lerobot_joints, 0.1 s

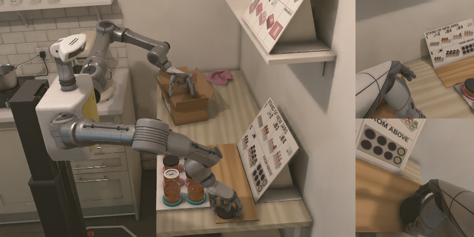R joints 98 54 -122 96 -125 47 -75, 661 -270 23, 0 0 -100, 94 -34 0, 66, tips 12 12 134, 26 94 135, 7 95 135, -11 45 62. L joints 98 110 -104 121 -89 36 -134, 499 361 227, 5 -34 -94, -99 -13 0, 93, tips 10 4 134, 26 -105 136, 7 -106 135, -11 -43 71. Torso joints 718. Base. Camera 539 -1391 1101, -3 86 -50, 100 1 -5
{"right_j1.pos": 97.7, "right_j2.pos": 54.2, "right_j3.pos": -121.6, "right_j4.pos": 96.0, "right_j5.pos": -124.6, "right_j6.pos": 46.6, "right_j7.pos": -75.4, "right_grip.pos": 63, "right_thumb_x.pos": 12.3, "right_thumb_y.pos": 12.4, "right_thumb_z.pos": 133.9, "right_index_x.pos": 25.9, "right_index_y.pos": 94.1, "right_index_z.pos": 135.4, "right_middle_x.pos": 6.5, "right_middle_y.pos": 94.8, "right_middle_z.pos": 134.9, "right_ring_x.pos": -10.6, "right_ring_y.pos": 44.6, "right_ring_z.pos": 61.8, "left_j1.pos": 97.7, "left_j2.pos": 110.1, "left_j3.pos": -104.4, "left_j4.pos": 121.2, "left_j5.pos": -88.7, "left_j6.pos": 35.7, "left_j7.pos": -133.9, "left_grip.pos": 90, "left_thumb_x.pos": 9.7, "left_thumb_y.pos": 3.6, "left_thumb_z.pos": 133.7, "left_index_x.pos": 25.6, "left_index_y.pos": -105.4, "left_index_z.pos": 135.9, "left_middle_x.pos": 7.0, "left_middle_y.pos": -106.2, "left_middle_z.pos": 135.5, "left_ring_x.pos": -10.6, "left_ring_y.pos": -43.2, "left_ring_z.pos": 71.0, "t1.pos": 718.2, "forward.pos": 0.0, "left.pos": 0.0, "turn_left.pos": 0.0}

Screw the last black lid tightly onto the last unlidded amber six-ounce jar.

{"right_j1.pos": 97.7, "right_j2.pos": 54.4, "right_j3.pos": -121.7, "right_j4.pos": 96.0, "right_j5.pos": -124.7, "right_j6.pos": 46.5, "right_j7.pos": -75.5, "right_grip.pos": 49, "right_thumb_x.pos": 15.2, "right_thumb_y.pos": 49.8, "right_thumb_z.pos": 125.5, "right_index_x.pos": 23.9, "right_index_y.pos": 73.8, "right_index_z.pos": 133.6, "right_middle_x.pos": 5.9, "right_middle_y.pos": 74.4, "right_middle_z.pos": 131.1, "right_ring_x.pos": -10.6, "right_ring_y.pos": 46.7, "right_ring_z.pos": 60.5, "left_j1.pos": 97.7, "left_j2.pos": 110.1, "left_j3.pos": -104.4, "left_j4.pos": 121.2, "left_j5.pos": -88.7, "left_j6.pos": 35.6, "left_j7.pos": -133.9, "left_grip.pos": 90, "left_thumb_x.pos": 9.9, "left_thumb_y.pos": 3.2, "left_thumb_z.pos": 133.7, "left_index_x.pos": 25.6, "left_index_y.pos": -105.4, "left_index_z.pos": 135.8, "left_middle_x.pos": 6.9, "left_middle_y.pos": -106.9, "left_middle_z.pos": 135.4, "left_ring_x.pos": -10.6, "left_ring_y.pos": -43.6, "left_ring_z.pos": 70.9, "t1.pos": 718.1, "forward.pos": 0.0, "left.pos": 0.0, "turn_left.pos": 0.0}
